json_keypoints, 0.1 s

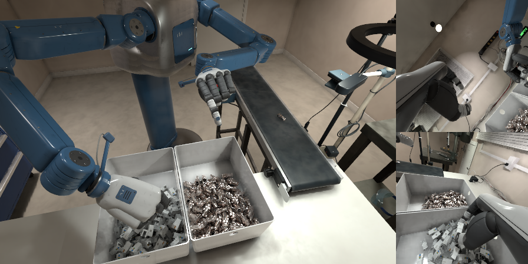R 549 -687 150, -5 30 -95, 98 18 0, 15, tips 21 40 177, 23 89 178, 9 64 89, -14 61 79, -31 60 72. L 610 -430 341, 67 -52 -52, -20 55 -81, 30, tips 21 -31 176, 22 -103 178, 9 -62 105, -14 -57 94, -30 -55 84. Camera 826 -853 745, -40 59 -70, 83 55 -2
{"right": {"points": [555.5, -722.7, 264.4, 532.3, -689.9, 149.9, 566.6, -683.7, 150.1], "thumb": [21.1, 40.4, 176.6], "index": [22.5, 88.7, 177.9], "middle": [9.3, 64.2, 88.8], "ring": [-14.0, 61.3, 79.2], "little": [-31.2, 59.5, 71.9]}, "left": {"points": [528.9, -367.4, 403.4, 604.7, -416.5, 320.6, 614.5, -444.1, 361.0], "thumb": [21.2, -30.9, 176.4], "index": [21.6, -102.6, 178.0], "middle": [8.8, -61.5, 105.2], "ring": [-13.9, -57.4, 93.9], "little": [-30.2, -55.4, 84.4]}}

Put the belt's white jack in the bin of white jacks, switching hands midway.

{"right": {"points": [554.4, -718.3, 229.6, 540.0, -688.2, 113.9, 559.8, -684.9, 114.1], "thumb": [22.8, 57.7, 172.3], "index": [24.8, 72.1, 172.6], "middle": [9.2, 63.9, 89.2], "ring": [-14.1, 61.7, 78.9], "little": [-30.3, 58.8, 72.7]}, "left": {"points": [529.4, -366.8, 403.4, 605.2, -415.9, 320.5, 615.1, -443.5, 361.0], "thumb": [21.0, -31.4, 176.4], "index": [21.1, -101.5, 177.8], "middle": [8.7, -61.5, 105.4], "ring": [-13.9, -57.6, 93.6], "little": [-29.9, -55.3, 84.3]}}
